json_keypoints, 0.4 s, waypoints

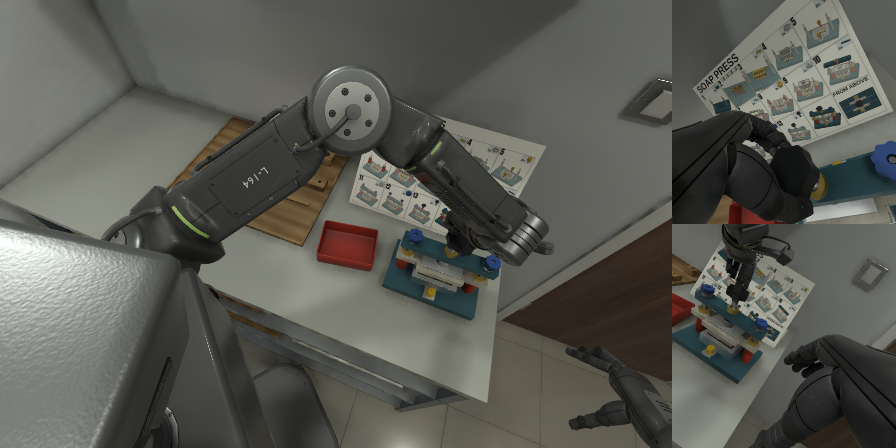R 543 -190 250, -10 27 -96, 72 68 12, 81, tips 13 -10 103, 18 89 104, 3 90 105, -11 90 102, -24 88 86. L 589 100 209, 0 0 -100, -48 -87 0, 48, tips 13 -8 105, 20 -69 106, 5 -69 106, -8 -33 55, -18 -33 50. Base. Camera 187 -57 753, 29 47 -83, 88 -47 4
{"right": {"points": [554.4, -221.6, 365.2, 506.6, -224.2, 244.3, 579.0, -155.3, 256.0], "thumb": [12.6, -10.3, 103.3], "index": [17.7, 89.0, 104.3], "middle": [3.3, 89.5, 105.3], "ring": [-10.5, 89.9, 102.2], "little": [-23.6, 87.9, 85.7]}, "left": {"points": [588.8, 99.4, 329.0, 572.3, 70.2, 208.9, 605.3, 129.7, 209.2], "thumb": [12.6, -8.2, 104.8], "index": [20.2, -68.6, 105.5], "middle": [5.4, -69.0, 105.7], "ring": [-8.0, -33.2, 55.3], "little": [-18.1, -32.9, 50.0]}, "base": [0.0, 0.0, 0.000]}

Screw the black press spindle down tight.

{"right": {"points": [553.8, -220.7, 365.8, 506.0, -223.5, 244.8, 578.4, -154.6, 256.4], "thumb": [12.5, -10.3, 103.3]}, "left": {"points": [588.2, 99.5, 329.3, 561.9, 98.4, 209.3, 614.1, 101.7, 209.2], "thumb": [12.6, -22.8, 103.0], "index": [19.3, -61.9, 104.5], "middle": [5.3, -62.3, 103.7], "ring": [-8.0, -33.3, 52.7], "little": [-18.1, -32.9, 48.5]}, "base": [0.0, -0.1, -0.001]}
